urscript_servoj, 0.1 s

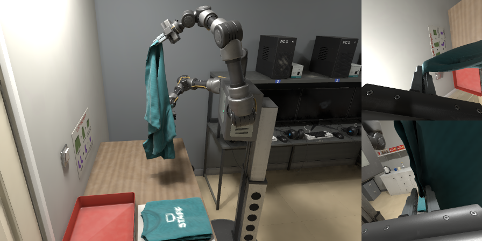R joints 85 42 -114 107 7 41 -110, 442 -42 419, -30 95 -10, 95 30 0, 19. L joints 166 3 -110 77 -68 27 -119, 515 17 909, 81 -14 -57, -52 27 -81, 3. Torso joints 920. Base. Camera 332 1342 1025, 3 -92 -39, -100 -4 2
servoj([1.4833, 0.7263, -1.9825, 1.8597, 0.1227, 0.7219, -1.9247]) # right
rq_move(211) # right
servoj([2.8918, 0.0496, -1.9205, 1.3458, -1.1816, 0.4632, -2.0690]) # left
rq_move(249) # left
set_torso([0.920])
set_base([0.000, 0.000, 0.0000])

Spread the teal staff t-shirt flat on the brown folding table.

servoj([1.4844, 0.6918, -1.9813, 1.8265, 0.1139, 0.7709, -1.9265]) # right
servoj([2.8921, 0.0505, -1.9195, 1.3471, -1.1811, 0.4619, -2.0680]) # left
rq_move(255) # left
